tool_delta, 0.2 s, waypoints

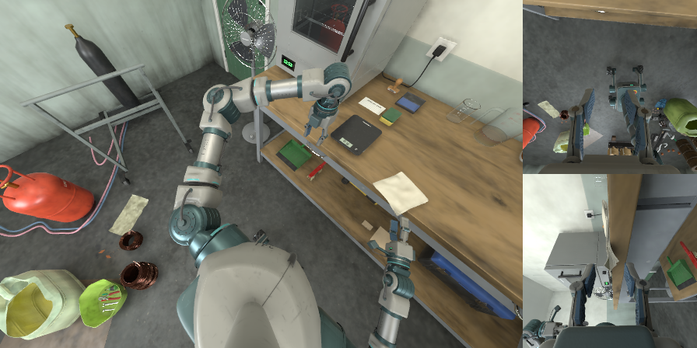R 533 690 144, 35 -1 94, 0 100 1, 45. L 190 505 414, 0 100 0, 69 0 -72, 47. Base. Camera 1592, 0 89 46, 100 0 0

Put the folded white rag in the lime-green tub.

R499503521500500500500 L500500500 B500500500
